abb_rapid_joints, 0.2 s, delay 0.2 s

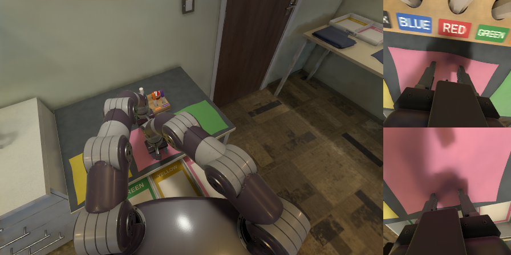R joints -44 67 15 58 0 39 17, 425 165 813, 0 0 -100, 45 -89 0, 54. L joints 6 70 17 47 0 46 21, 585 244 813, 0 0 -100, 45 -89 0, 54. Torso joints 752. Base. Head 0 54. Camera 13 1 1618, 58 0 -81, 0 -100 0
T_ROB_R: MoveAbsJ [-44.2,67.2,15.0,58.2,0.0,39.5,17.4], vmax, fine, tool0;
T_ROB_R: g_MoveTo 53.9;
T_ROB_L: MoveAbsJ [5.9,70.4,16.6,47.4,-0.1,45.5,20.8], vmax, fine, tool0;
T_ROB_L: g_MoveTo 54.2;
Set_torso [751.7];
Set_base [0.0,0.0,0.0];
Set_head [0.0,54.4];

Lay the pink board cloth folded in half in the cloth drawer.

T_ROB_R: MoveAbsJ [-44.1,67.9,14.8,57.7,0.0,39.6,17.4], vmax, fine, tool0;
T_ROB_R: g_MoveTo 47.9;
T_ROB_L: MoveAbsJ [6.0,70.9,16.5,47.0,0.0,45.6,20.6], vmax, fine, tool0;
T_ROB_L: g_MoveTo 48.2;
